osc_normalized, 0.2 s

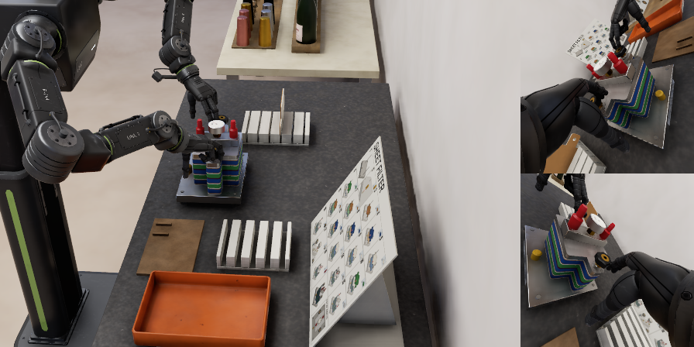R 422 -137 948, 13 12 -98, 73 66 18, 81, tips 13 -11 103, 18 85 105, 5 89 105, -8 34 55, -18 33 50. L 390 92 949, 13 -11 -98, -73 66 -17, 81, tips 13 11 103, 20 -88 104, 8 -88 105, -8 -34 55, -18 -33 50. Base. Camera 699 -1558 1882, -8 83 -56, 100 8 -1

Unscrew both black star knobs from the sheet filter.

[-0.004, 0.119, 0.001, -0.005, 0.016, -0.002, -1.00, 0.000, 0.000, 0.000, -0.003, 0.008, -0.002, 0.000, 0.000, 0.000, 0.000, 0.000, 0.000, 0.000, 0.000, 0.000, 0.130, 0.023, 0.002, 0.013, 0.013, -0.003, -1.00, 0.000, 0.000, 0.000, 0.000, 0.000, 0.000, 0.001, -0.010, -0.003, 0.000, 0.000, 0.000, 0.000, 0.000, 0.000, 0.003, -0.002, 0.000]
